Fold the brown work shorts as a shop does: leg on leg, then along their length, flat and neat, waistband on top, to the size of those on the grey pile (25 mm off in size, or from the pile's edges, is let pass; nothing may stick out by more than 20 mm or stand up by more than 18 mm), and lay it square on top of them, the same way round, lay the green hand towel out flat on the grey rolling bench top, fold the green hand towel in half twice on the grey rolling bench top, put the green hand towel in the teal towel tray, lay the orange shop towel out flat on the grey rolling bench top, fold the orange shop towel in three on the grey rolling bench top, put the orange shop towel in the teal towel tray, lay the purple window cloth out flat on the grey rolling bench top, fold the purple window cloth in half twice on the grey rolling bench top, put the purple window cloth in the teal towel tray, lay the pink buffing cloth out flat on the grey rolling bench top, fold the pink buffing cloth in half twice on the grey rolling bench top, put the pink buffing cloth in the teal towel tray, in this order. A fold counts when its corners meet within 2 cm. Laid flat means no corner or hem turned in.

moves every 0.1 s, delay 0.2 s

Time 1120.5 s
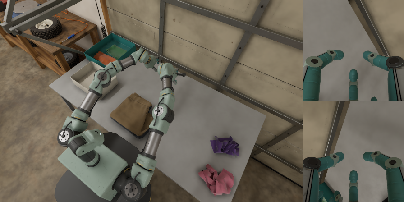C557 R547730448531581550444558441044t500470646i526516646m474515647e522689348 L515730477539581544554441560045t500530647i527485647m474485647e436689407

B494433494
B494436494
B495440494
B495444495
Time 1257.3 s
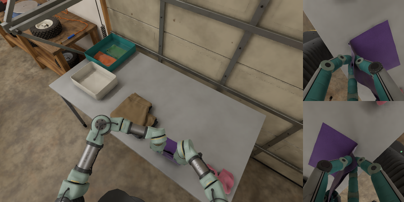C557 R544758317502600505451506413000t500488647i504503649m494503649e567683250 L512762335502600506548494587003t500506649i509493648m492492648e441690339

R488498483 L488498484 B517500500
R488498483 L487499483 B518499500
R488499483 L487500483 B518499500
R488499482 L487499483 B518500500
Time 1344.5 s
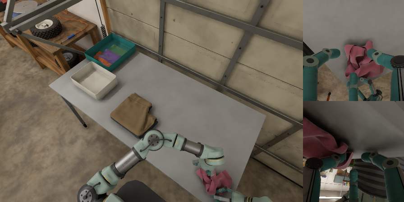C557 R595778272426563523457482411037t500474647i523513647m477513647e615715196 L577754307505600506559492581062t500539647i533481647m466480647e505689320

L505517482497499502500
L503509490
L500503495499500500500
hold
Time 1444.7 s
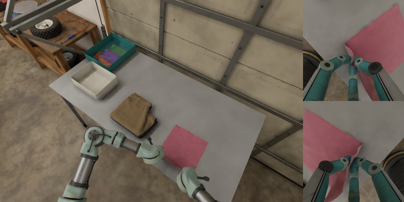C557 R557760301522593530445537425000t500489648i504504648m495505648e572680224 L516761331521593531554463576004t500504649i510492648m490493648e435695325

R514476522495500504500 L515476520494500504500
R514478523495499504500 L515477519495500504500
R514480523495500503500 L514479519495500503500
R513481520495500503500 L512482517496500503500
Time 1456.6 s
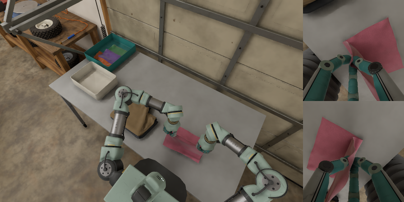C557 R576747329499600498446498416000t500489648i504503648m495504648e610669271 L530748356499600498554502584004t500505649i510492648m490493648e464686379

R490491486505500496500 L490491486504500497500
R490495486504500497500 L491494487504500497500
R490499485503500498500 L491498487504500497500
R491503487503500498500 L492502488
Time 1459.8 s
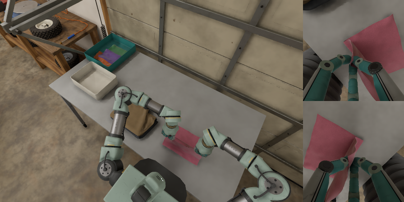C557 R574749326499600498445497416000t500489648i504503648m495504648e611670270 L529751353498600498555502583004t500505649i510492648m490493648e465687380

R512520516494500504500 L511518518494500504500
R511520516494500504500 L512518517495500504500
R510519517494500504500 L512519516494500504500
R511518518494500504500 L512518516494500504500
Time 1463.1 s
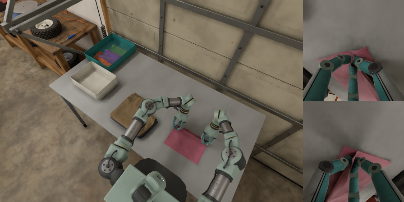C557 R593780353479592467450462423000t500489648i504503648m495504648e598705304 L547780380479592467551539577004t500505649i510492648m490493648e495710375

R499498498501500500500i486491491 L499498500501500500500i486510491
R500496499502500499500t500505496i494496494m506495494 L500496501502500499500t500496495i493506494m507505494
R501494500503501499500t500491498i510505498m490504498 L500494502503500498500t500513498i506498497m494498497
R501494501504501498500t500482499i521511499m480510499 L501493502504500497500t500523499i515493499m485492499
R501495502504501498500t500481500i523512500m478512500 L502494503504500497500t500525499i517491500m483490500
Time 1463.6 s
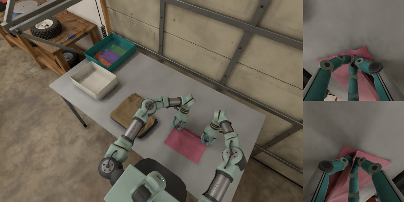C557 R593779353480593469449463422002t500487647i505504647m494504647e599704303 L548779381480593469551537578006t500507647i511493647m489494647e494709375

R501495503504500497500t500488500i516509500m485509500 L503494503505500497500t500516500i513493501m487493501
R503496505505500497500t500496500m493504500 L504495504505500497500t500506499i506497500m494497500
R504496506505500496500i502501500m498501500 L504495506505500496500m499499500
R504496506506500496500 L504496506505500496500t500499500
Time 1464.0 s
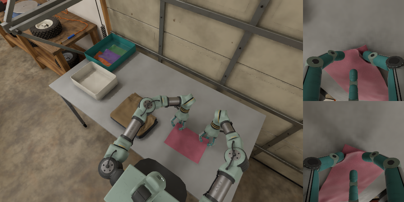C557 R594778355483595474448469421044t500469647i526515646m474515646e600703301 L549778383483595475552531580045t500531647i526485647m474485647e493707376

R504495505506500496500 L504495507506500496500
R504491504507500496500 L504491506507500496500
R504485504508500495500 L503485505508500495500
R503478503509500494500 L502476504509500494500
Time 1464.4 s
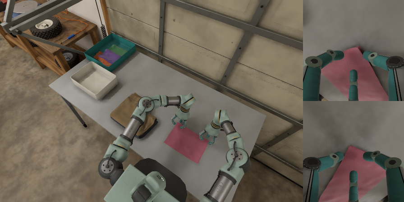C557 R596777357487597480446476419045t500469647i526515647m474515647e601701300 L551777386487597480553524581045t500530647i526485646m474485647e492706376

R501472502508500494500 L500471502508500494500
R500471501507500495500 L500470501507500495500
R499474501505500497500 L501476499505500497500
R500484500 L501485500503500498500
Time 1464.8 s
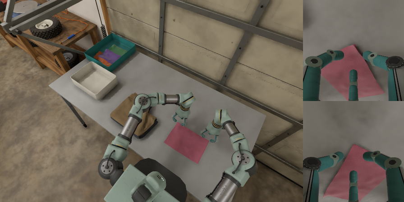C557 R597768359494599492445490417045t500469647i526515647m474515647e604693295 L552767388495599492555510583045t500530647i526485646m474485647e486699377

L501493499
R500498499500500500500
R499499499
hold
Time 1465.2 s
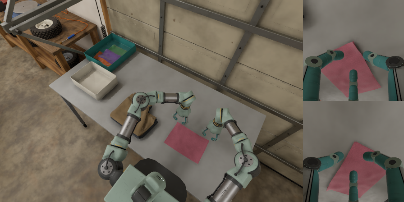C557 R597764360495600494445492417045t500469647i526515647m474515647e604691294 L553764388496600494555507583045t500530647i526485646m474485647e485697377

hold
hold
L498499499
hold
hold
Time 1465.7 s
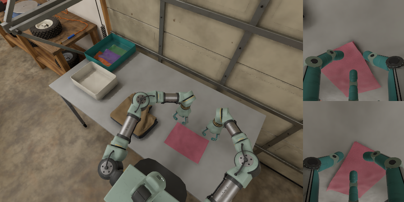C557 R597764360496600494445493417045t500469647i526515647m474515647e605690294 L552764388496600494555507583045t500530647i526485646m474485647e485697377

hold
R497499499500503499500t500496500i504502500m496502500 L497497500
R494499498501507499500t500488500i511506500m489506500 L494496502501500499500
R490500499501511499500t500480500i518510500m483510500 L490494505502500499500
R487500499501515499500t500476500i522513500m478513500 L487494507502501499500
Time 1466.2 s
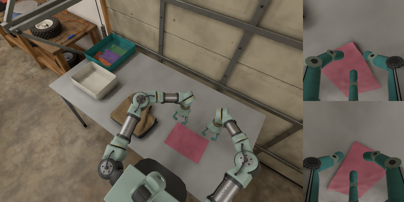C557 R597764360496600494444493417046t500469647i527515647m473515647e604690294 L552764388496600494555507583045t500530647i526485646m474485647e485697377

R485500499501518499500t500474500i524514500m476514500 L484492507502501499500
R483500498501520499500t500479500i520511500m480511500 L483492507502501498500
R483500498501522498500t500487499i512507499 L482491506503501498500
R482501498501522498500 L482491505503501498500
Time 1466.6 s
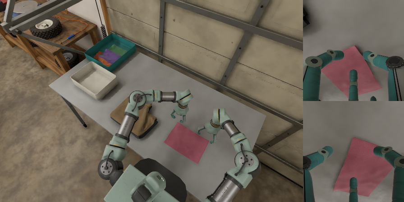C557 R592765360496600496429495430107t500438647i553531647m447531647e605690293 L547762391498600497556504583045t500530647i526485646m474485647e478695379

R482502499501522498500 L482491505503501498500
R483503498501521499500 L483492504503501498500
R483503498501522499500 L483491504503502498500
R483503496501522499500 L483492503503502498500
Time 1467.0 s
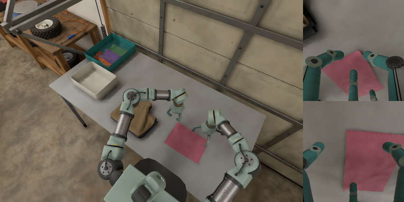C557 R586766359498600498412497452125t500429647i561535646m439535647e604689294 L541759393501600500557499582045t500530647i526485646m474485647e470693381

R482503495501522498500 L483492502
R482503495501522499500 L483492500503501498500
R481503495501522499500 L482492500503500498500
R480503495501522500500 L482493499503500498500
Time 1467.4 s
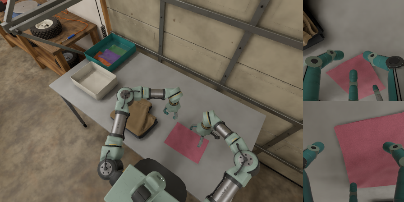C557 R580767358500600500402500478125t500429646i561535646m439535647e603689295 L535756395503600504558495581045t500530647i526485646m474485647e463691381

R478504494500521500500 L482493497502500498500
R478504493500522500500 L482492495503500498500
R478505492500522500500 L480491493503500498500
R479504492500522500500 L480492492503500498500
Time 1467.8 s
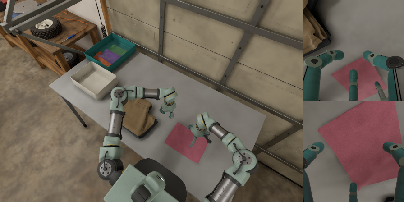C557 R572769357500600500400500506125t500429646i561535646m439535647e602689296 L529754395506600507558491581045t500530647i526485646m474485647e454690382

R482505493500521501500 L481493491
R484506494500522501500e495503506 L483494492502500498500
R488507495500522500500 L485495491503500498500
R491508496500521500500 L486496491503500498500
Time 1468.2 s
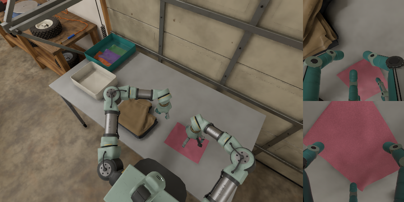C557 R565771355500600500405500533125t500429646i561535646m439535647e600690298 L522752392508599511558487580045t500530647i526485646m474485647e445689381

R495510498500515500500 L487497491503500499500
R498514499500509500500 L488497491502500499500
R500516499500504500500 L491498492502500499500
R500515498 L494498493502500499500
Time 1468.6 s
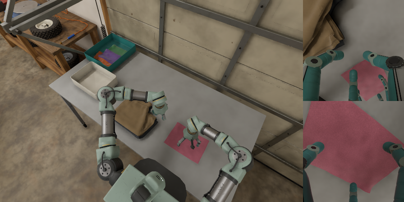C557 R562775354500600500416500554125t500429646i561535646m439535647e599692299 L516751390511598515558482580045t500530647i526485646m474485647e439689380

R501511498 L496499495
R501508498 L498498495501500499500
R501504499
hold
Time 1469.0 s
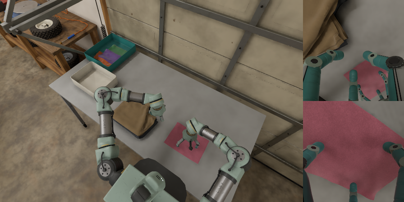C557 R562780354500600500417500556125t500429646i561535646m439535647e599695300 L514751388512598517557480579045t500530647i526485646m474485647e437689380

L500499499
hold
hold
hold
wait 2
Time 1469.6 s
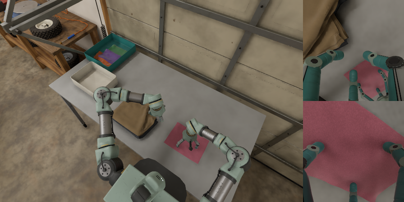C557 R562781354500600500417500556125t500429646i561535646m439535647e599695300 L514751388512598517557479579045t500530647i526485646m474485647e436689380

L501498498
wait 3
R500499498
R500500498
R500502498
R500503499
R500503499
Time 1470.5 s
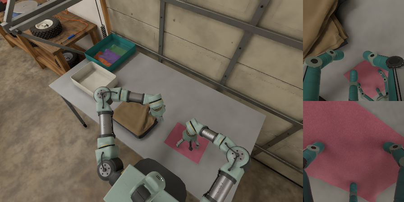C557 R562782354500600500417500556125t500429646i561535646m439535647e599696300 L514751388512598517557479579045t500530647i526485646m474485647e437689380

R500502499
R500503498
Rm500501499
hold
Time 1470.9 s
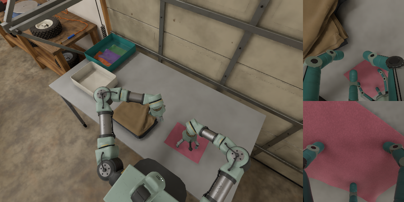C557 R562782354500600501417500556126t500429646i561535646m438535647e600696300 L514751387512598517557479579045t500530647i526485646m474485647e437689380

hold
Ri500500501m500501500
hold
hold
hold
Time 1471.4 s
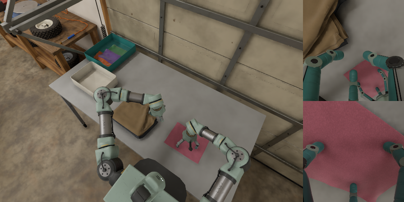C557 R562782354500600500417500556126t500429646i562536647m438536646e600696300 L514751387512598517557479579045t500530647i526485646m474485647e437689380

R500502498t500500501
hold
R500502498500498500500m501500501
R500502498500496500500
R500502497500493500500
R499502497500490500500t500501500
R499502496500487500500i500499500
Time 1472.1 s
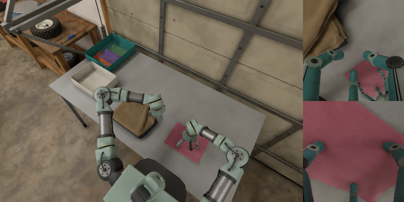C557 R562782354500600500416500554127t500429647i561536647m438535647e600696300 L514751387512598517557479579045t500530647i526485646m474485647e437689380

R498502496500485500500
R498502495500483500500
R498502495500482500500
R498502495500482500500t500501500
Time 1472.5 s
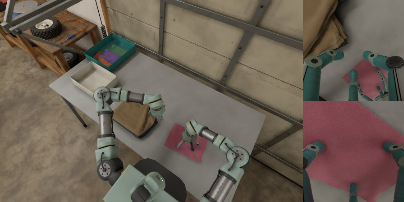C557 R562782354500600500409500542127t500429647i561536647m438536647e600696300 L514751387512598517557479579045t500530647i526485646m474485647e437689380

R498502495500483500500
R498502494500483500500i500498500m502500501
R498502494500483500500
R498502493500482499500t500501500
